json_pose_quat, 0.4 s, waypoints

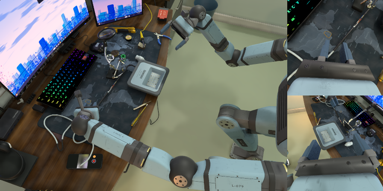R 650 -182 192, 50 78 -38, 86 -39 32, 94. L 894 213 51, 32 -72 -61, -91 -41 0, 32. Camera 504 556 873, 19 -50 -85, -94 -35 -1
{"right": {"position": [0.650, -0.182, 0.192], "rotation": [0.178, -0.645, -0.521, -0.529], "gripper": 0.094}, "left": {"position": [0.894, 0.213, 0.051], "rotation": [0.239, 0.753, -0.489, 0.369], "gripper": 0.032}}

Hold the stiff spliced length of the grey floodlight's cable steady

{"right": {"position": [0.650, -0.182, 0.189], "rotation": [0.178, -0.645, -0.521, -0.531]}, "left": {"position": [0.894, 0.213, 0.049]}}
